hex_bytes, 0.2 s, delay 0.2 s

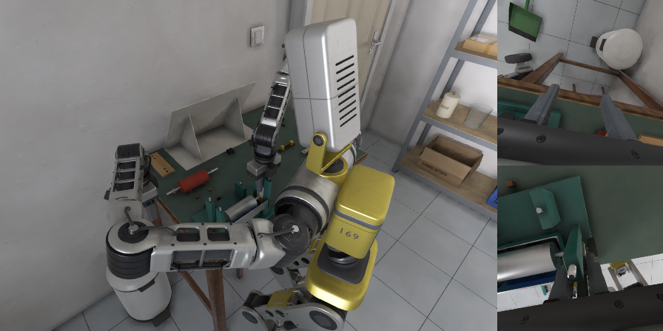R 62 690 700, 0 100 0, 74 0 67, 18. L -291 665 567, -1 100 1, -68 -1 74, 60. Base. Camera 805, 1 65 76, 100 -2 0

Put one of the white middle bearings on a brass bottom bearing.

8007FF8067F68047FCB4F800800800800800800739800800800
